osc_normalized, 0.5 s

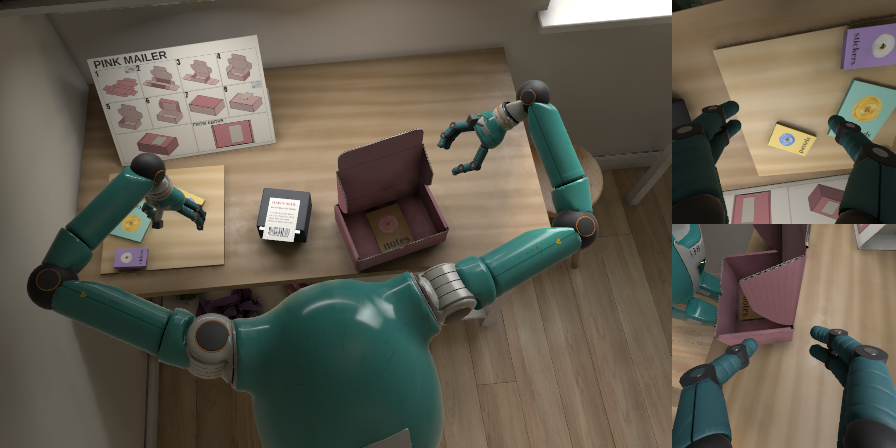R 415 -395 972, 0 70 -72, 100 1 0, 58, tips 0 -38 145, 12 37 147, -12 37 147. L 478 278 897, -1 -1 -100, 39 92 -2, 99, tips 0 59 145, 12 -57 147, -12 -57 147. Base. Camera -302 57 2286, 43 -9 -90, -27 -96 -3

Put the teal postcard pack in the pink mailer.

[0.000, 0.000, 0.000, 0.000, 0.000, 0.000, 0.08, 0.000, 0.000, 0.000, 0.000, 0.000, 0.000, 0.000, 0.000, 0.000, 0.398, 0.642, -0.033, -0.008, 0.002, -0.220, -0.58, 0.000, 0.000, 0.000, 0.000, 0.000, 0.000, 0.000, 0.000, 0.000, 0.000, 0.000, 0.000]
